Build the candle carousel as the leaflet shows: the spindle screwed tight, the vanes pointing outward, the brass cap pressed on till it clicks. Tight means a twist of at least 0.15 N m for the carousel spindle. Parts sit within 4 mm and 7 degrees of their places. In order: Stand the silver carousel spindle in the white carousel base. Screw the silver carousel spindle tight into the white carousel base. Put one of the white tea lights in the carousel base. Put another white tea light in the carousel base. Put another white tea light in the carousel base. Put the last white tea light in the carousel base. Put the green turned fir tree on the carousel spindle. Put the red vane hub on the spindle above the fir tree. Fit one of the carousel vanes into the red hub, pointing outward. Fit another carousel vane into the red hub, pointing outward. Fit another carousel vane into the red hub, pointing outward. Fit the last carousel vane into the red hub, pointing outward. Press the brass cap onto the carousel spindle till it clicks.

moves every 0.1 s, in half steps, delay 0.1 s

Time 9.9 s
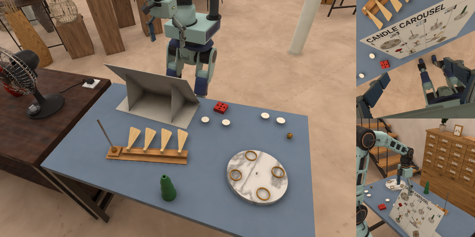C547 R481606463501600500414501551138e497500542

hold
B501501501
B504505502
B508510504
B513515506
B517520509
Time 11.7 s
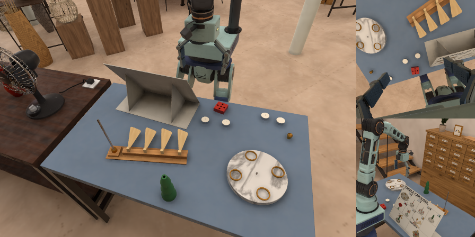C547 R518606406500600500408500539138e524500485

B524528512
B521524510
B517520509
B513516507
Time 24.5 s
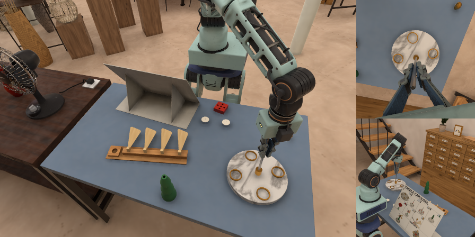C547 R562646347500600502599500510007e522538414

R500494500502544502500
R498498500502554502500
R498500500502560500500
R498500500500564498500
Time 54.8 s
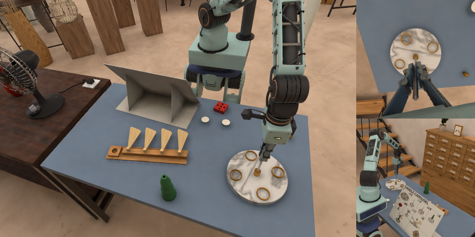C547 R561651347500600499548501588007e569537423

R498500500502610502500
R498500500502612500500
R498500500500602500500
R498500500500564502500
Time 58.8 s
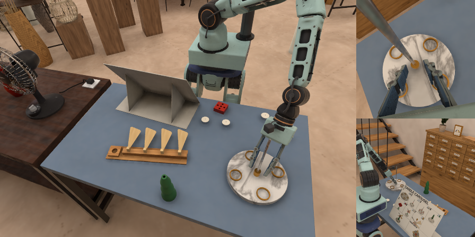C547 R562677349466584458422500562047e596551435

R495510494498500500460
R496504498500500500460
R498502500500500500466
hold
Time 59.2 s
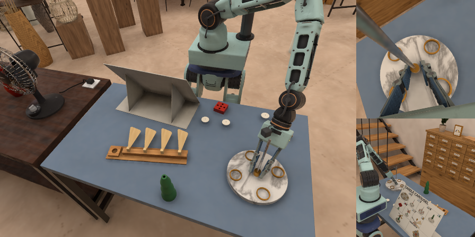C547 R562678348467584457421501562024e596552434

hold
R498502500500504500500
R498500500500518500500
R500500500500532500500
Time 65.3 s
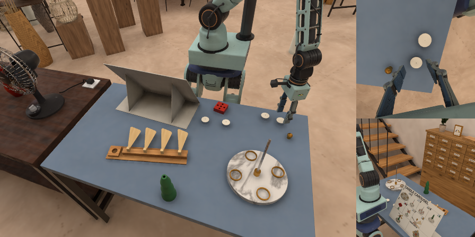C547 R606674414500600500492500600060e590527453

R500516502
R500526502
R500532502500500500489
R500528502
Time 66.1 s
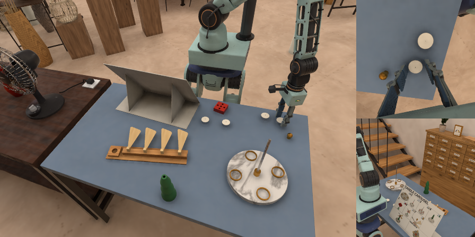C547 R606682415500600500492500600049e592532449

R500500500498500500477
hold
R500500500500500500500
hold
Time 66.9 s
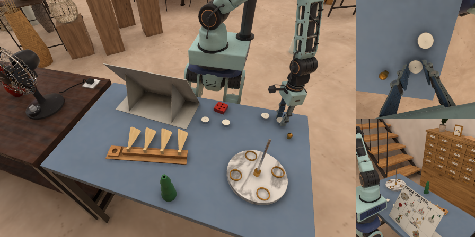C547 R606682415500600499492501600036e592532449

R500480500
R498464500
R498456500
R500462500
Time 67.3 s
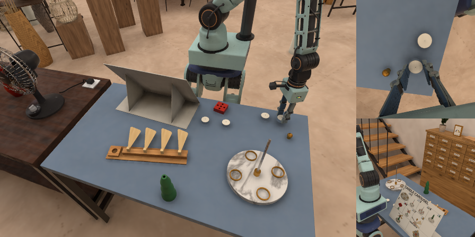C547 R606674415500600499492501600036e590527453

R500476500
R500488500
hold
hold
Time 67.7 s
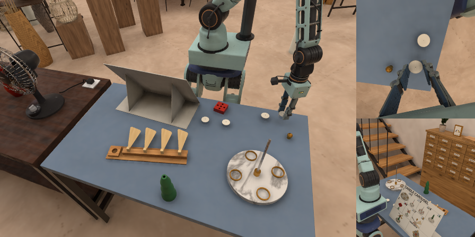C547 R606672415500600499492501600036e589525455

hold
R495500490
R490500475
R480498454500498502500
R473496438
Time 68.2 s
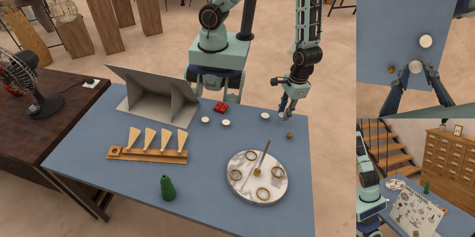C547 R604672411500600499492501600036e588526453

R467494419500498504500
R464492405500496504500
R466492401500496504500
R468490399498496504500
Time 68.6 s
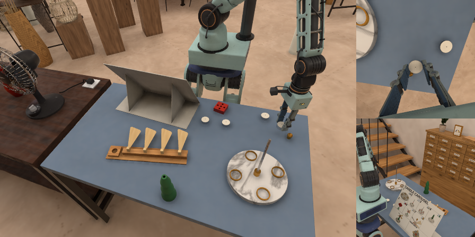C547 R597670393497600500490500599036e586531443

R470490401
R466492399498498502500
R466492401498496502500
R468490401498496504500
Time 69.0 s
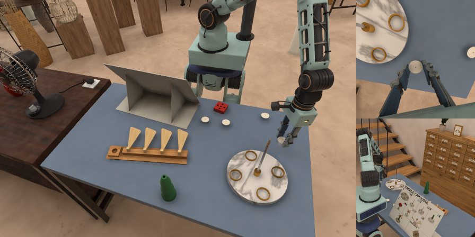C547 R590668371495600499487500599036e583538432

R466492401
R464494399498498502500e482552448
R460494402498498502500
R458494406498498502500
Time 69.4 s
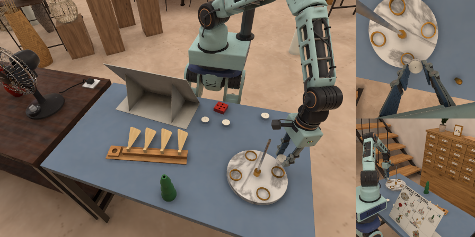C547 R581666346492600499485500599036e578549421

R447500409498496504500
R439510419498496504500
R437522443498496504500
R443526465498496504500
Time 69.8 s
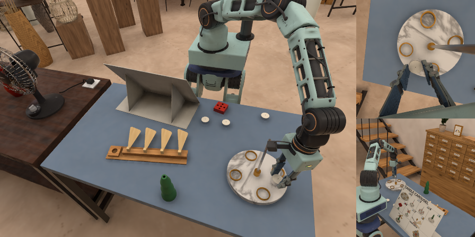C547 R569668330489599498483500598036e570562410

R461526483
R478520494498498502500
R492512499
hold
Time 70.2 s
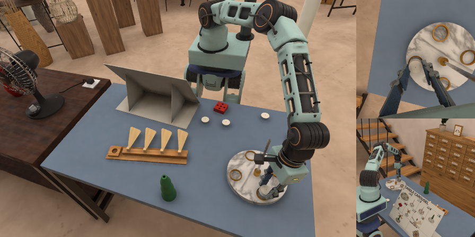C547 R563672327488599497481501598036e567565408

R500500500
hold
hold
R500504500500500504500
R500510500499500508500
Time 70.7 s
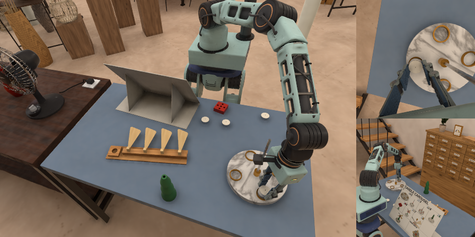C547 R563673327487599497481501598036e568565408

R500512500
R502510500
R506504500
R510502503
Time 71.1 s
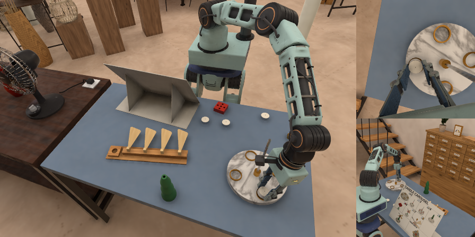C547 R563675327484599497481500598036e569567408

R506504502500500496500
R500506500501500490500
R496510500503500482500
R494510498504500478500
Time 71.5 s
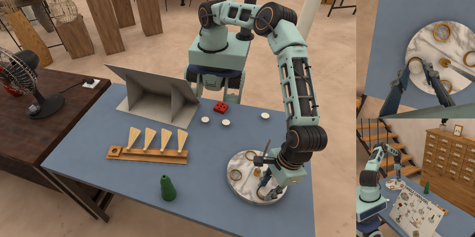C547 R563676327491600498481501598036e566567407

R496506500503500486500
hold
R500500500500500500500
hold
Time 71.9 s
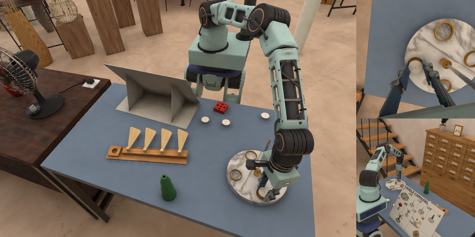C547 R563677327498600499481501598036e562566406

R500500500500500500514
R500500500
hold
hold
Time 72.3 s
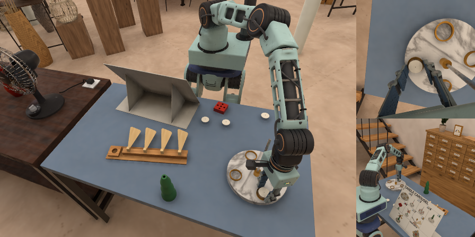C547 R563677327497600499481501598051e562566406

R500498500
R500488500
R500476498500498500500
R504470498500494500500
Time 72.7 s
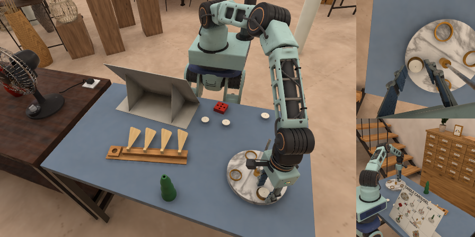C547 R563673327497600499480501598051e562565406

R514470503500488498500
R539480513500480498500
R562488523500476500510
R568494546500482500500
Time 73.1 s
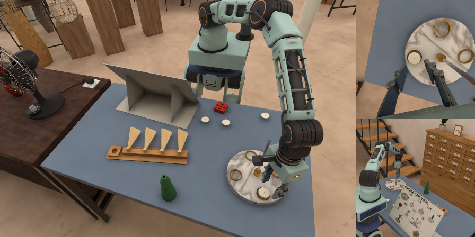C547 R572669331498600498466501594055e565560409

R562498569502490500500
R549500590
R534502603500498500500
R521502610500494500500
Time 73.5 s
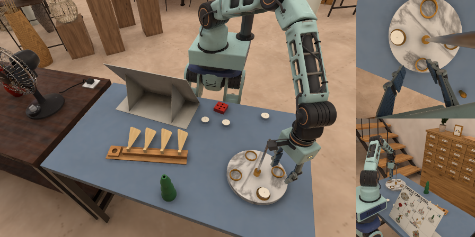C547 R582670351499600498462501593061e573547419

R513502609502492500500
R513504609502490500500e516448549
R513504609502488500500e514452549
R513502613502488500500e508454549
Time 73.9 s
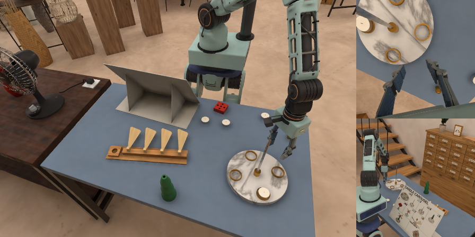C547 R585670375499600498455502589061e576534431

R513500613504486500500
R513502613504486500500
R513504611502484500500
R513506609502484498500
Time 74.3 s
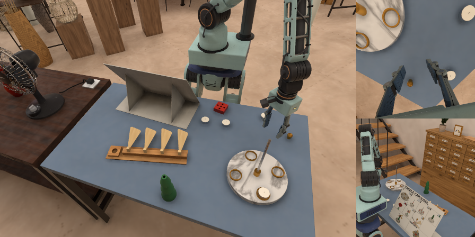C547 R587671397500600498446501584061e577524441

R513506607502484498500
R512508597502486500500
R513510585502486500500
R509510559502488500500
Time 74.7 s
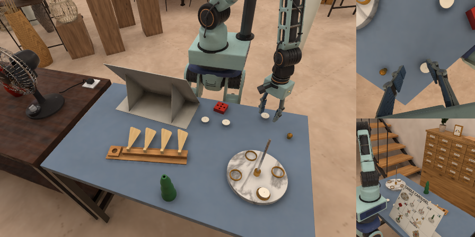C547 R590673420501600499436501577061e577520449

R505508533502492500500
R503504514
hold
R500500500
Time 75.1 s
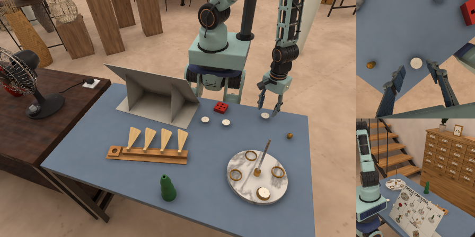C547 R590673423500600499434501575061e578520450

hold
R500502500
R502508502
R502516504
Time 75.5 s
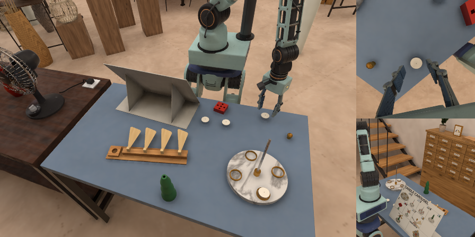C547 R591674423500600499434501575061e578521449

R502528502
R502534502500500500489
R502530502
R500520500
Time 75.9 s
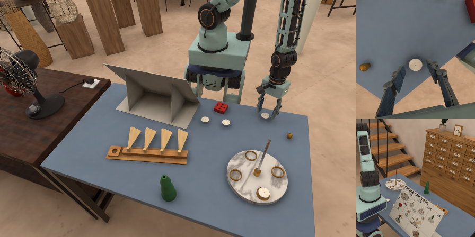C547 R591680424500600500434500575054e581525445

R500510500
R500504500
hold
R498500500500500500477
hold
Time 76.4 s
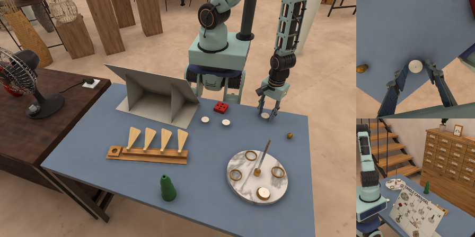C547 R591682424500600499434501575050e581526443

hold
hold
hold
hold
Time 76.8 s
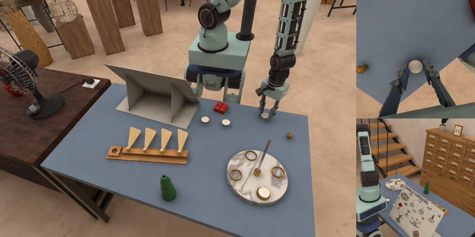C547 R591682424500600499434501575037e581526443

R502498500
R500492500
R500482500
R500466500
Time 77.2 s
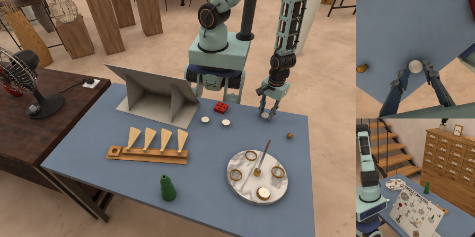C547 R591680424500600499434501575037e580525445

R502456500
R502464500
R502476500
hold
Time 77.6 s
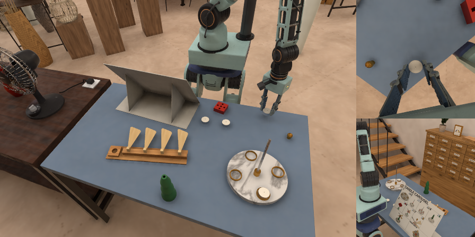C547 R591672424501600499434501575037e578519451

hold
hold
hold
R497498490
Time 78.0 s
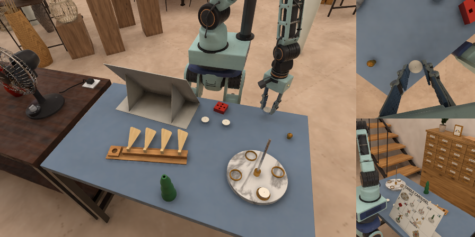C547 R591672424500600500434501575037e578519451

R496498478498500502500
R494500457498500504500
R493502441496500506500
R488500423
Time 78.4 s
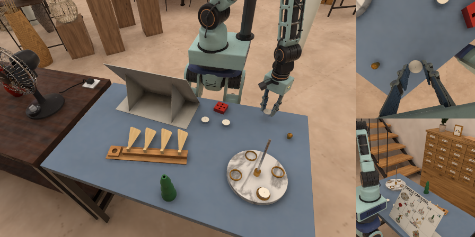C547 R590672415498600498434500575037e580521449

R487498411498500504500
R488496403496500502500
R490496401496500504500
R488496399496500504500
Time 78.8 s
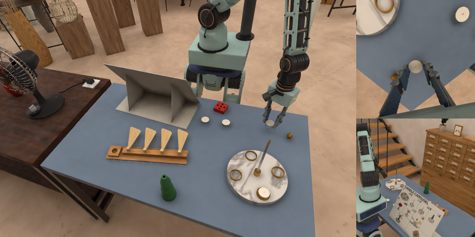C547 R587671395496600496434500575037e580526442

R487498395496500504500
R487500395496500502500
R487500397494500501500
R487500397494500503500
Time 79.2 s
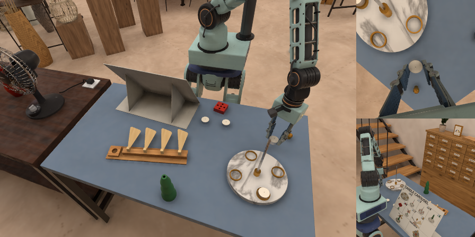C547 R585671372493600494434500575037e579534432

R485500396496500504500
R488504409496500504500
R490504425
R494504451496500502500
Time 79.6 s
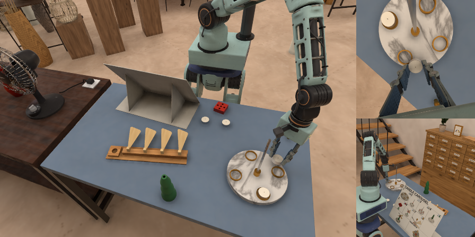C547 R582672354491599492434500575037e578544423

R496504470
R499504488
R500502496
hold
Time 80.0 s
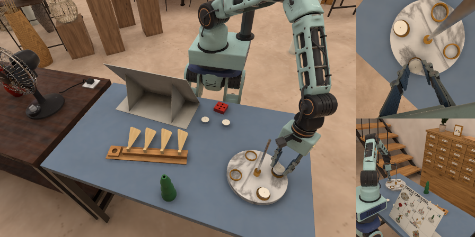C547 R581672348490599491434500575037e578547422

hold
R502506500498500502500
R502512500
R500512502
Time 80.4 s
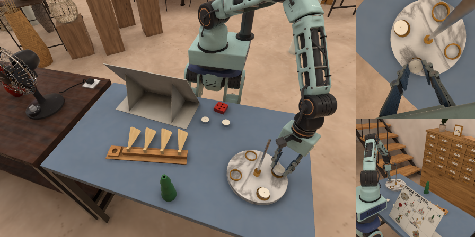C547 R582674348489599490434501575037e579548422

R500508502500500502500
R504506504
R508504505500500500500
R504504502502500496500
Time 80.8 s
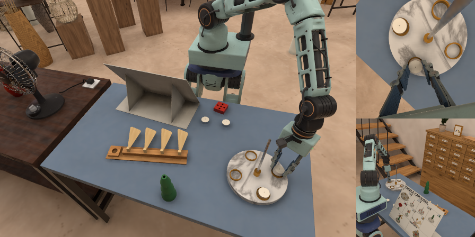C547 R582675349489599490434500575037e580549422

R500506500507500493500
R498510498513500487500
R496510496513500483500
R498506498509500487500
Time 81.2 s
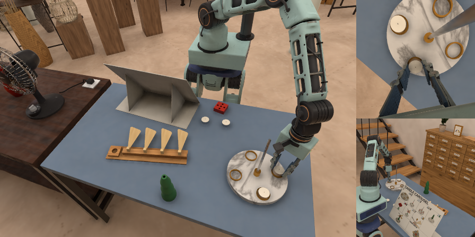C547 R582676348497600498434500575037e572550417

hold
hold
R500502500500500502515
R500502500500500500513
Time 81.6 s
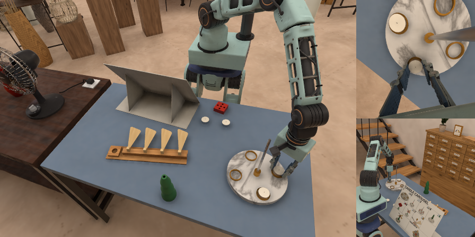C547 R582677348499600499434500575039e571551416

hold
hold
hold
R500490500
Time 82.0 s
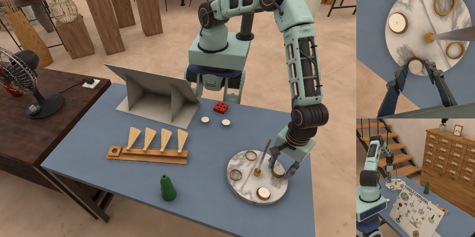C547 R581677348499600499434500575050e571551416

R500478500
R498470504500506500500
R497472510500512500500
R494482530500520500500
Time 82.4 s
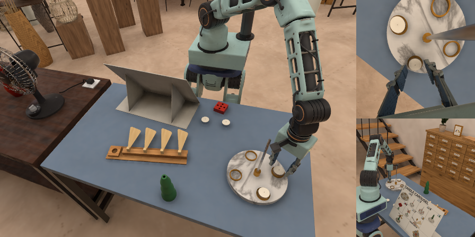C547 R581671349500600499437501578050e571546418

R488488549500530500500
R480494571500538500500
R475498586500544500511
R466504598502546500500
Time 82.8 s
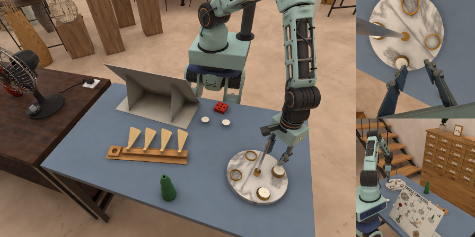C547 R577670364500600498461501592050e572536425

R460506599502546500500
R452508596502548500500
R450508590502546500500
R456510575502538500500
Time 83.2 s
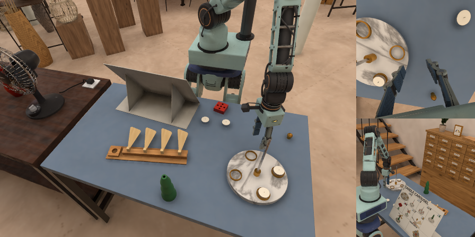C547 R566672386500600499499501600061e570527433

R463510559502532500500
R476508542502522500500
R488504525502512500500
R495502512
